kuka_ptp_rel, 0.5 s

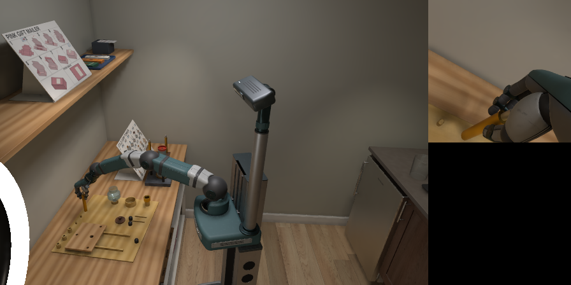R joints 33 73 46 24 0, 723 -409 110, 0 0 -100, 84 -54 0, 13, tips 15 31 125, 24 60 125, 6 58 126. Torso joints 706. Base. Camera 357 1150 1252, -21 -86 -47, -98 22 4

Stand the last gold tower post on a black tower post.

PTP_REL {A1 0.00, A2 -0.04, A3 0.06, A4 -0.03, A5 0.00}
GRIP(0.0)
SET_thumb({thumb_x 0.9, thumb_y 11.9, thumb_z -3.8})
SET_index({index_x -0.6, index_y -4.3, index_z -1.4})
SET_middle({middle_x 0.0, middle_y -4.0, middle_z -2.0})
